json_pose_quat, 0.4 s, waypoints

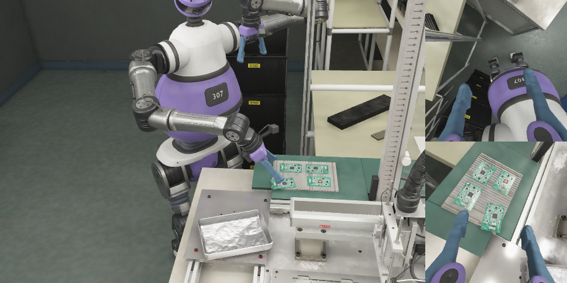R 691 -157 75, 30 50 -81, 86 -52 0, 100. L 298 81 280, 0 0 -100, 0 -100 0, 100. Camera 1568 -983 967, -70 47 -54, 59 81 -6
{"right": {"position": [0.691, -0.157, 0.075], "rotation": [0.154, -0.829, -0.467, -0.268], "gripper": 0.100}, "left": {"position": [0.298, 0.081, 0.280], "rotation": [0.001, 1.000, 0.001, 0.000], "gripper": 0.100}}

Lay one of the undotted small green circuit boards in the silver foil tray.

{"right": {"position": [0.691, -0.156, 0.070], "rotation": [0.153, -0.829, -0.466, -0.268], "gripper": 0.060}, "left": {"position": [0.297, 0.081, 0.280]}}
